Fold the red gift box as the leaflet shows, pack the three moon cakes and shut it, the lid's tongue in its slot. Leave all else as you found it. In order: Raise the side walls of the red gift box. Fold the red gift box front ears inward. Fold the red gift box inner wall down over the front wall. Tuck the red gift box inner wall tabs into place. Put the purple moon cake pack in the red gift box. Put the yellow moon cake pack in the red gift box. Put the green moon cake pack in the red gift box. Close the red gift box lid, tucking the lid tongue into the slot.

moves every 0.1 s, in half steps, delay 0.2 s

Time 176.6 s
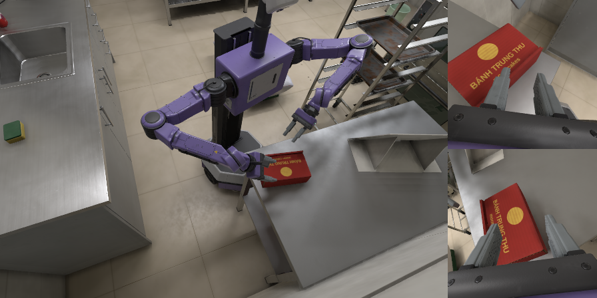C559 R564709348581559503491518402067e443682381 L591710390450563440424501565038e667659490

R549472498487522502505 L651472514496442502513
R551476499487522502500 L652474515496440502500
R554478498486524501506 L652478515496440502513
R556480499487524499500 L653480518496438502500
R557482500487524499506 L653482518496438502513
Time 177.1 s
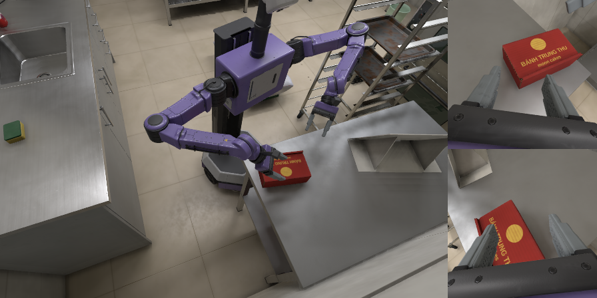C559 R574704348579559487477509403084e449680375 L619704393475560424405501532077e667661511

R557484500487524499500 L655482519496438500500
R555486501487524502500 L648486519496440500500
R541490500490518501500 L608490516497454501500
L564494509
L528496504
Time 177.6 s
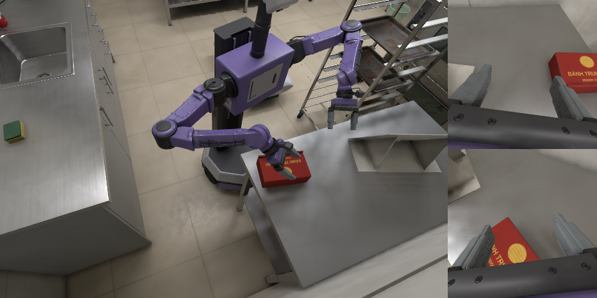C559 R584701348576558471463502407090e459678367 L645701396503558418400500497090e666666522

R500498500
hold
hold
hold
hold
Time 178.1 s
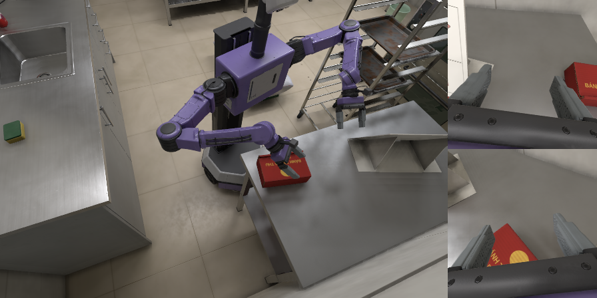C559 R585701348575558468460500408090e461678366 L651700397509558419401500488090e666666523

hold
hold
hold
hold
hold
